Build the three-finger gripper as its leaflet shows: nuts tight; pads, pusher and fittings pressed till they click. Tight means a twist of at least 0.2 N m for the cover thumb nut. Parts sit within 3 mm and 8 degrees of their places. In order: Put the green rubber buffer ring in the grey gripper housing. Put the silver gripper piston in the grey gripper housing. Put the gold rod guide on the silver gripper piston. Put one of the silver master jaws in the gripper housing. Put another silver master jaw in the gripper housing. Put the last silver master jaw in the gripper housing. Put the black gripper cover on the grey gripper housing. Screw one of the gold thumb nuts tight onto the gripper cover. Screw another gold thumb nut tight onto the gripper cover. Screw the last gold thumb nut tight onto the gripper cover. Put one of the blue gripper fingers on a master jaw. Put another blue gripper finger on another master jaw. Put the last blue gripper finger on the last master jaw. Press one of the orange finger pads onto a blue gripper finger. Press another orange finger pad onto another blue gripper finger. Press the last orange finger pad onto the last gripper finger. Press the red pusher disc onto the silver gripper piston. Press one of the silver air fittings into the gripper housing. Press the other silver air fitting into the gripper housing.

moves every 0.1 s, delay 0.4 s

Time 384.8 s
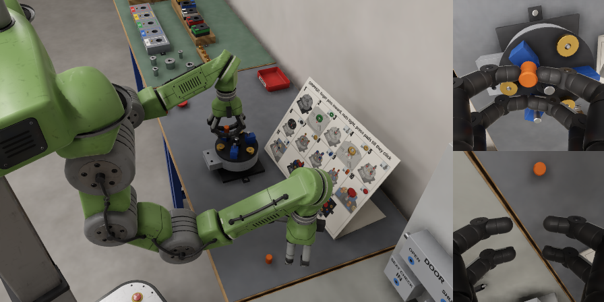C544 R543726394500600500514500599029t518477630i518523631m482523631r482478630e472691381 L498721499502600497599499517012t518514631i518485630m482494631r482505631e427671471

L498501500t500489494i500516492m500517489r500483489
L498499499
L498496499
L498494499
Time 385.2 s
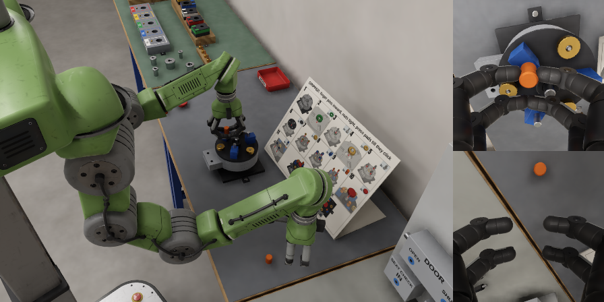C544 R542726394500600500514500599029t518477630i518523631m482523631r482478630e472691381 L498722499502600498599498517012t518514631i518485630m482494631r482505631e427672471

L499494500
L499495499
hold
hold
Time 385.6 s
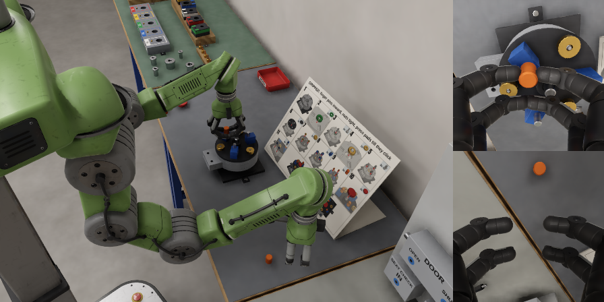C544 R543726394500600500514500599029t518477630i518523631m482523631r482478630e472691381 L498721499502600498599499517012t518513631i518485630m482494631r482504631e427672471

hold
L499500501
L499502501i500517490
L498503500
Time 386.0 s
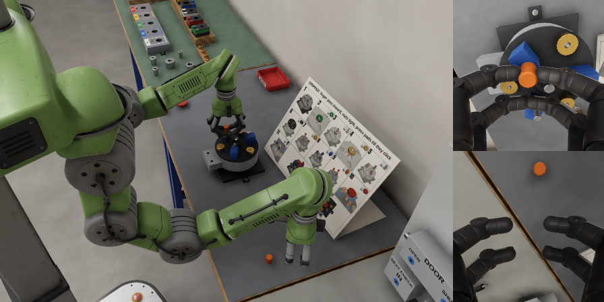C544 R542726394500600500514500599029t518477630i518523631m482523631r482478630e472691381 L498720499502600497599498517012t518513631i518485631m482494631r482504631e427671471

L498503500
L498503500
L498502499
L498501499
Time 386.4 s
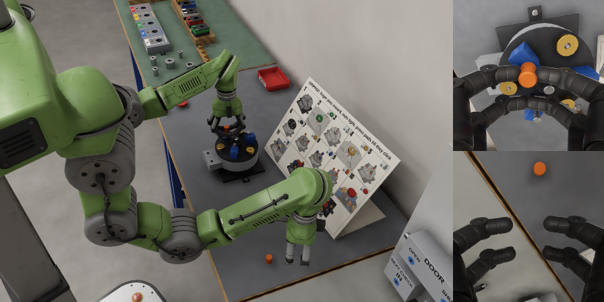C544 R543726394500600500514500599029t518477630i518523631m482523631r482478630e472691381 L498720499502600497599499517012t518513631i518485631m482494631r482504631e427671471

hold
hold
Lt500495497i500509496m500509495r500491495
Lt500500499i500501500m500501500r500499500
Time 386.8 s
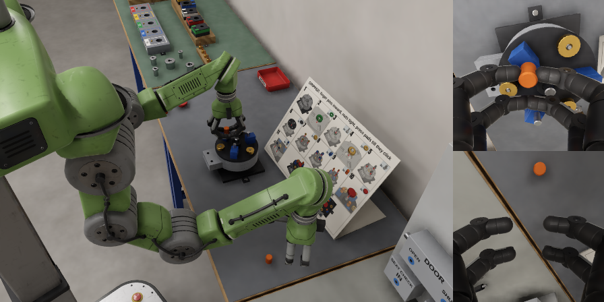C544 R543726394500600500514500599029t518477630i518523631m482523631r482478630e472691381 L498721499502600497599498517012t518513631i518485631m482494631r482504631e427672471

Lt500501500i500499500m500499500r500501500
Lt500502500i500498500r500501499
Lt500502500i500497500m500498499r500502499
Lt500503500i500497500m500498499r500502499
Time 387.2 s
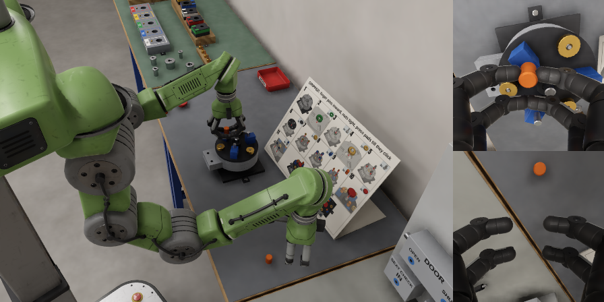C544 R543726394500600500514500599029t518477630i518523631m482523631r482478630e472691381 L498721499502600498599498517012t518514631i518485631m482494631r482505631e427672471

Lt500509501i500492500m500488499r500512499
Lt500507500m500487500r500514500
Lt501504500i500496500m500489500r500512500
Lt501499499i500501500
